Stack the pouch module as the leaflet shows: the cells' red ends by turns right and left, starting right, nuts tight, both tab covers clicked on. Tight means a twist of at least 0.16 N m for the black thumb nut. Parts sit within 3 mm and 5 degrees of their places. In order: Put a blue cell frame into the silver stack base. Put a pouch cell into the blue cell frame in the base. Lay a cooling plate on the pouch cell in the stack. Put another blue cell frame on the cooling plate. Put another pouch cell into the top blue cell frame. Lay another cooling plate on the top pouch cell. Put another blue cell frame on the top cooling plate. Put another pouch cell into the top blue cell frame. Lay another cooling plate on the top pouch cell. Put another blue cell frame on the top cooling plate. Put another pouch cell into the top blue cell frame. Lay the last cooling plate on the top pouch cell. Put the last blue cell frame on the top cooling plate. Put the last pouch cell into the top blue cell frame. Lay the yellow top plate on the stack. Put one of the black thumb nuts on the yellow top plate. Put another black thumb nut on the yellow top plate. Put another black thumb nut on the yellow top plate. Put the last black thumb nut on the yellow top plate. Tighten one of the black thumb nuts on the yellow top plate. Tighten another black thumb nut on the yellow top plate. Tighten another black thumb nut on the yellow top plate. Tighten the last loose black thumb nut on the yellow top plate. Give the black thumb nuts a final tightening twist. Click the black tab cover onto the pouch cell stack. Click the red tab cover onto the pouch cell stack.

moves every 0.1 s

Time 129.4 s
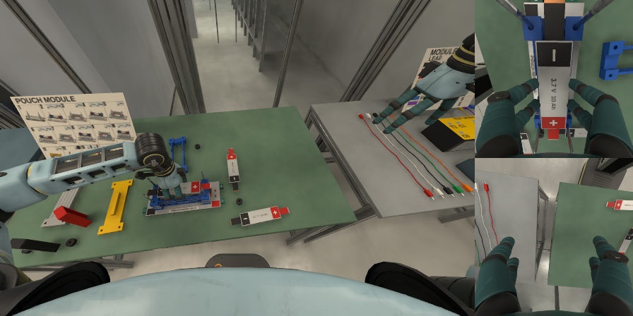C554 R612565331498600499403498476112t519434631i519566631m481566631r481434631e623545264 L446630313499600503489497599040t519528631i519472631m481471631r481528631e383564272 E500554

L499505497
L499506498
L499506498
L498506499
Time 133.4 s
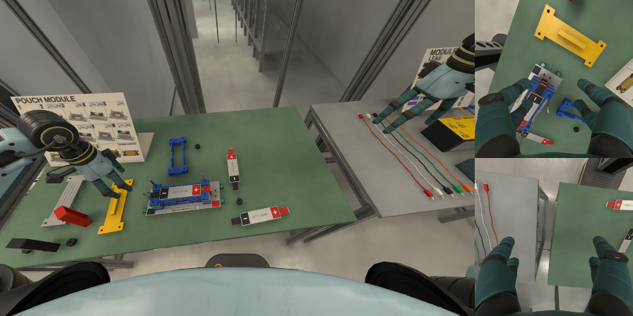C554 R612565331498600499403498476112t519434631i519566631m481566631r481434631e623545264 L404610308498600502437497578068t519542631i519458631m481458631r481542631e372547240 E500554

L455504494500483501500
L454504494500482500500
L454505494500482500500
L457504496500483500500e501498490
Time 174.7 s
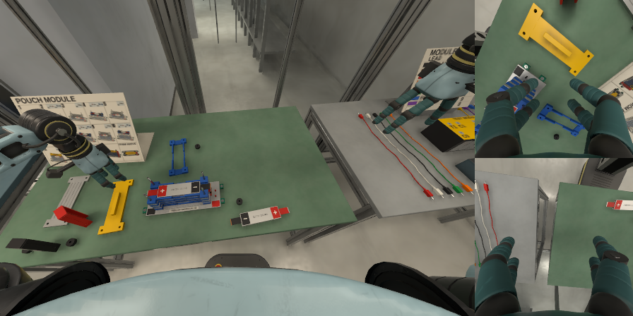C554 R612565331498600499403498476112t519434631i519566631m481566631r481434631e623545264 L393616316498600501427498568045t519531631i519469631m481469631r481531632e373549244 E500554

L460511495501484501500
L462511495501485501500
L462511496501485501500
L461512495500484500500
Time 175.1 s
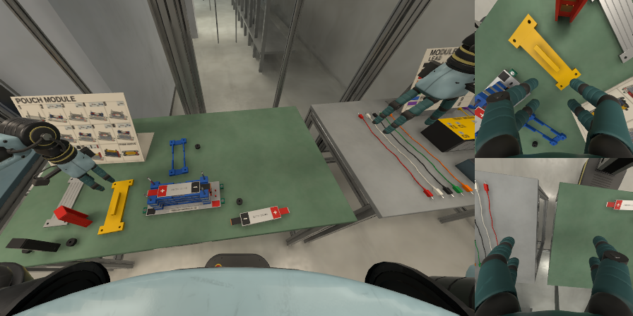C554 R613565331498600499403498476112t519434631i519566631m481566631r481434631e623545264 L381620315498600501416498554045t519531631i519469631m481469631r481531632e373547241 E500554

L458514494500483500500
L456515493500483500500
L458513493500484501500
L460512493500485501500
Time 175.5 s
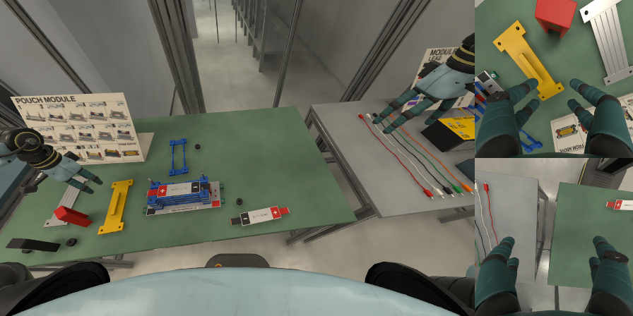C554 R613565331498600499403498476112t519434631i519566631m481566631r481434631e623545264 L367625313498600500407498537045t519531631i519469631m481469631r481531632e373547241 E500554

L461511492500485501500
L460511491501485501500
L458511490501484501500
L457512489500483501500
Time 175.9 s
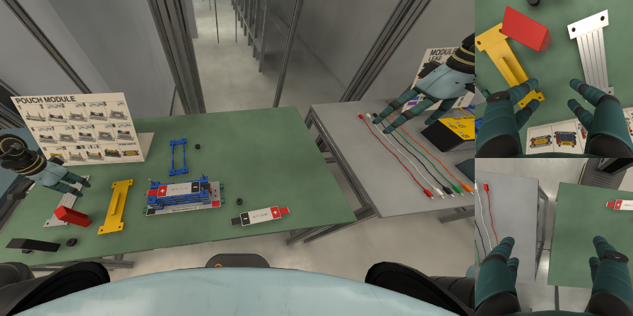C554 R613565331498600499403498476112t519434631i519566631m481566631r481434631e623545264 L354628310498600500402498520045t519531631i519469631m481469631r481531632e373548241 E500554

L458512489500483501500
L460512489500484501500
L461511488500485501500
L464511487500486501500
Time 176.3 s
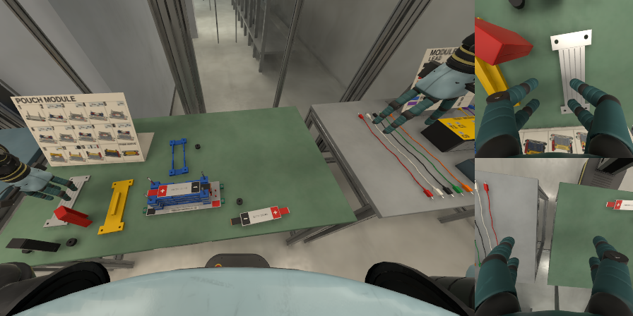C554 R613565331498600499403498476112t519434631i519566631m481566631r481434631e623545264 L341633307498600499400498502045t519531631i519469631m481469631r481531632e373550244 E500554

L469514488500488501500
L475517489500490501500
L485513493
L493507496
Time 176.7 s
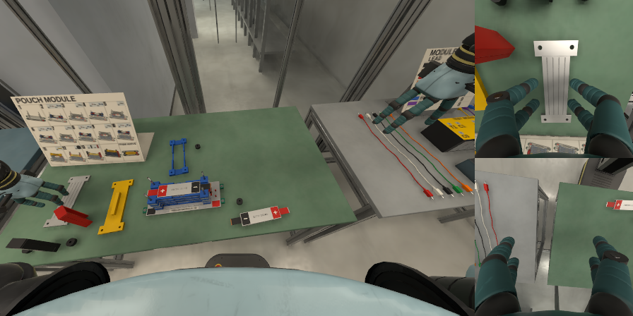C554 R613565331499600499403498476112t519434631i519566631m481566631r481434631e623545264 L332638304498600499401498490045t519531631i519469631m481469631r481531632e373553247 E500554

hold
L500500498501499501500
hold
hold
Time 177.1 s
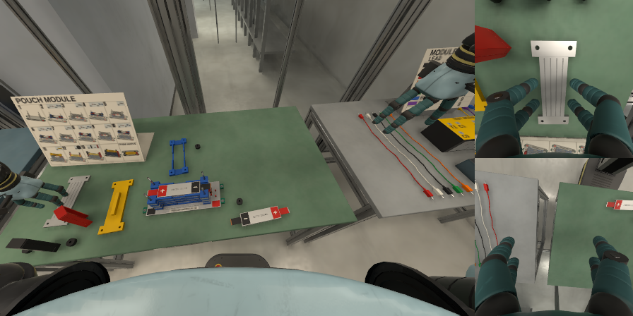C554 R613565331499600499403498476112t519434631i519566631m481566631r481434631e623545264 L331638303497600499401497489045t519531631i519469631m481469631r481531632e373553247 E500554

L500499499500500500500
hold
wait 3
L501499499
L502499499
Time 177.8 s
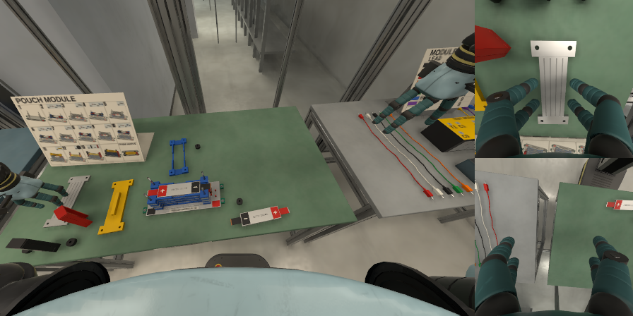C554 R613565331499600499403498476112t519434631i519566631m481566631r481434631e623545264 L331638303497600499401497489045t519531631i519469631m481469631r481531632e373554247 E500554

hold
hold
hold
L501507499
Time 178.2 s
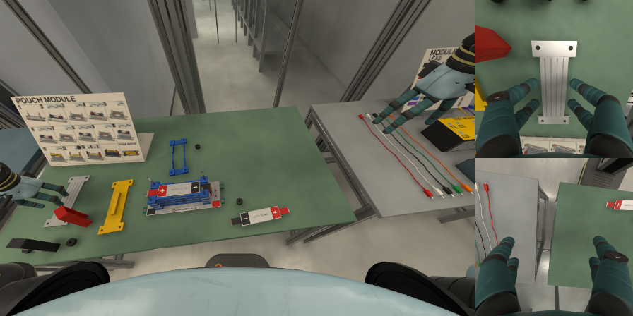C554 R613565331499600499403498476112t519434631i519566631m481566631r481434631e623545264 L332638303497600499401497489045t519531631i519469631m481469631r481531632e373553247 E500554

L501516500
L501524500
L501527500
L500525499500500500500
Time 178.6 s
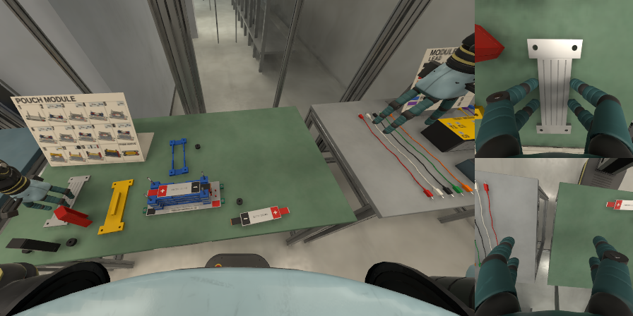C554 R613565331499600499403498476112t519434631i519566631m481566631r481434631e623545264 L332646304498600499401498489045t519531631i519469631m481469631r481531632e374556250 E500554

L501520499
hold
L501505499
hold
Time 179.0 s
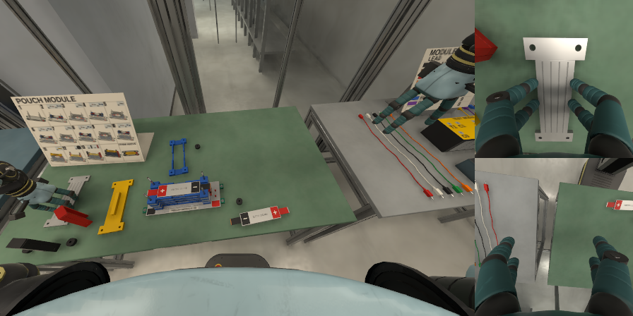C554 R612565331498600499403498476112t519434631i519566631m481566631r481434631e622545264 L331649304497600499401497488046t519531631i519469631m481469631r481531631e374559252 E500554

L500503499
Lr500500499
Lt500495500m500505500r500495499
Lm500501500r500495500
Lm500499500
Lt500495500
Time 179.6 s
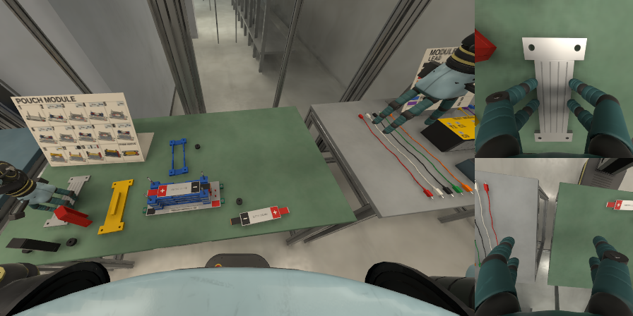C554 R612565331498600499403498476112t519434631i519566631m481566631r481434631e623545264 L331649304497600499401497488044t519529631i519468631m481468631r481529631e374559252 E500554

L501503499r500495500
Lt500495500
Lt500495500r500499500
Lt500495500i500501500r500501500
Lt500498500
Lt500495499i500510498m500509499r500490498
hold
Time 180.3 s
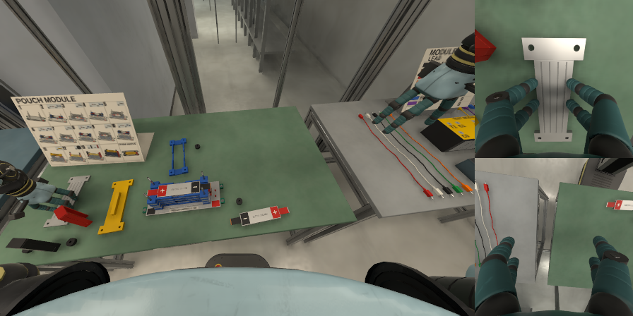C554 R612565331498600499403498476112t519434631i519566631m481566631r481434631e622545265 L331649304497600499401497489039t519526631i519470631m481470631r481526631e374559252 E500554

Lt500494499i500510498m500509499
Lt500494499i500507499m500507499r500491499
Lt500493499i500508499m500507499r500490498
Lt500492498i500510498m500509498r500489497
Lt500491498i500511498m500510498r500487497
Lt500490497i500512497m500512497r500486496
Lt500489497i500514497m500513497r500485496
Li500515496m500514496r500483495
L502503500t500488497i500517496m500516496r500482495
Lt500487496i500518495m500517495r500481494
Lt500486495i500519494m500518494r500479493
Lt500485495i500520494m500520494r500478493
Lt500484495i500522493m500521494r500477492
Lt500483495i500523493m500522493r500476491
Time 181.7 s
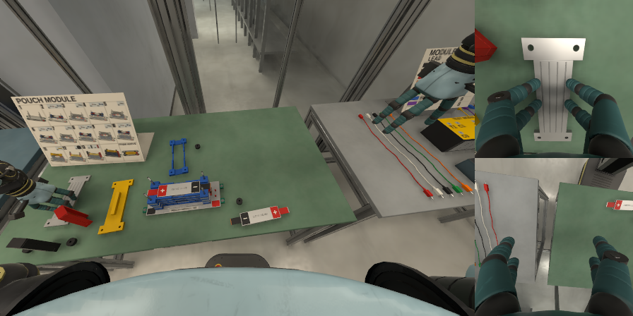C554 R612565331498600499403498476112t519434631i519566631m481566631r481434631e623545265 L331649304497600499401497488036t519525631i519473630m481473630r481525631e374559252 E500554

Lt500482494i500524492m500524492r500474490
Li500526491m500525492r500473490
Lt500481493i500527490m500526491r500472489
Lt500480493i500528490m500527490r500471488
L501501500t500479492i500529489m500528489r500470487
L501493500t500478492i500530488m500530489r500469487
L501481501i500531488m500531488r500468486
L500465500
L501451498
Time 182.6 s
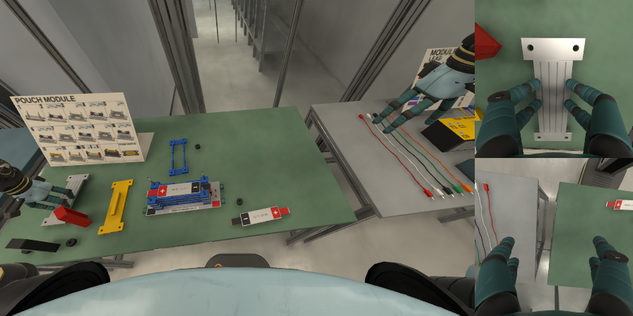C554 R613565331499600499403498476112t519434631i519566631m481566631r481434631e623545264 L332645304498600499401498489036t519525631i519473631m481473631r481525631e374556249 E500554

L501443496
L502440497
L505441499500501500500
L510444501500503500500
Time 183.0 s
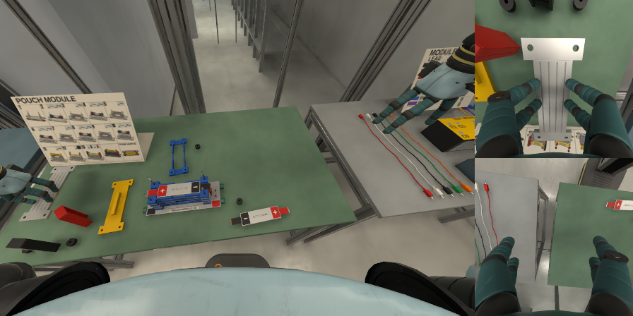C554 R613565331499600499403498476112t519434631i519566631m481566631r481434631e623545264 L332626304497600499401497489036t519524630i519473631m481473631r481524631e373549243 E500554

L518457502500507500500
L526470502500511499500
L534482502500514499500
L540489502500516499500
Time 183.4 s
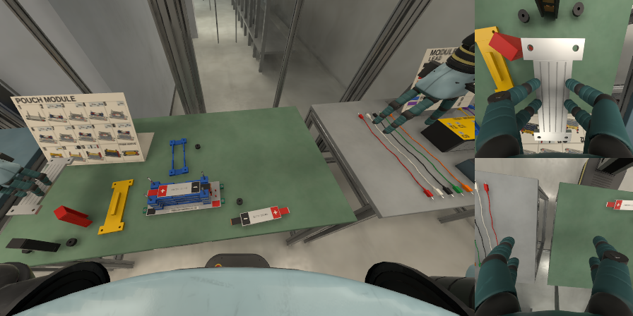C554 R613565331499600499403498476112t519434631i519566631m481566631r481434631e623545264 L339615305497600499400497499036t519524630i519472631m481472631r481524631e373545238 E500554

L544494502500518499500
L546496502500519499500
L547496503500519499500
L547495503500519500500
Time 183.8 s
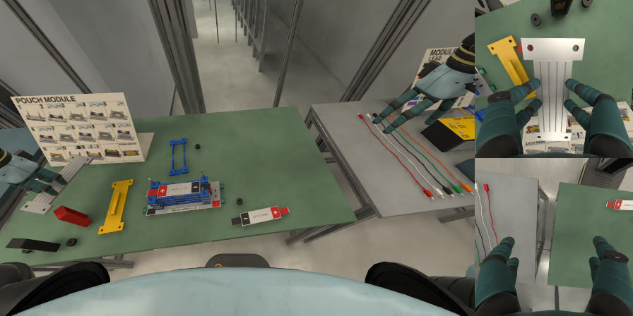C554 R613565331499600499403498476112t519434631i519566631m481566631r481434631e623545264 L353613306497600500402497519036t519524630i519472631m481472631r481524631e373542234 E500554

L545495503500518500500
L544495503500517499500
L543496503500517499500
L544496503500517499500e499506501
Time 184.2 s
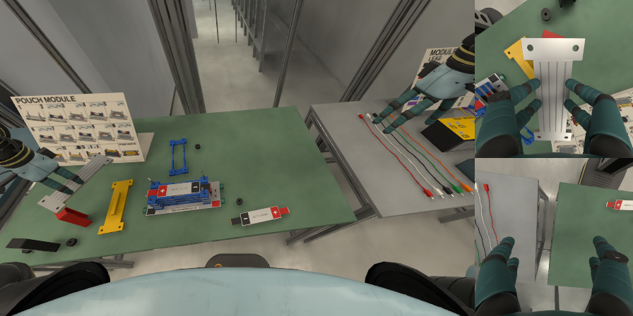C554 R613565331499600499403498476112t519434631i519566631m481566631r481434631e623545264 L367612307497600500408497538036t519524630i519472631m481472631r481524631e373541234 E500554

L544496501500518499500e499506501
L544495500500518499500e499505501
L543495499500519499500e500502506
L543495500500519499500e499504506
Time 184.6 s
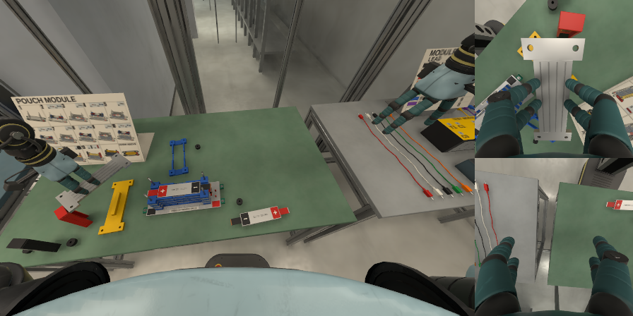C554 R613565331499600499403498476112t519434631i519566631m481566631r481434631e623545264 L381611308497600501417497556036t519524630i519472631m481472631r481524631e373542234 E500554

L543496501500519499500
L543495502500518500500
L542495502500517500500
L541495501500517500500
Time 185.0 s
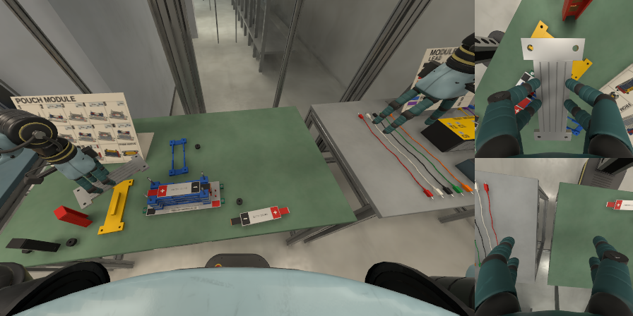C554 R612565331499600499403498476112t519434631i519566631m481566631r481434631e623545264 L395610309497600501431497572036t519524630i519472631m481472631r481524631e373544238 E500554

L542495501500517499500
L543495500500517499500
L545496500500518499500
L545497500501518499500
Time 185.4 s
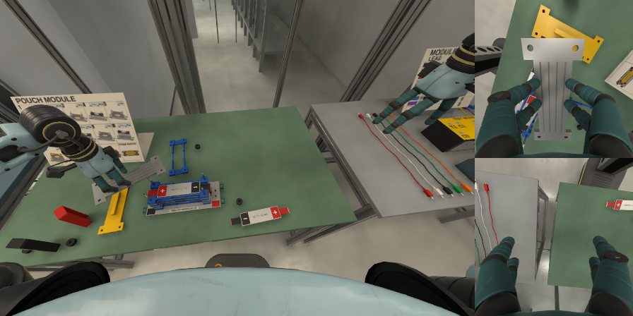C554 R612565331499600499403498476112t519434631i519566631m481566631r481434631e623545264 L408608310497600501446497584036t519524630i519472631m481472631r481524631e373548244 E500554

L545498499501519499500
L545498499500518499500
L543497500500518499500
L542496502500517500500
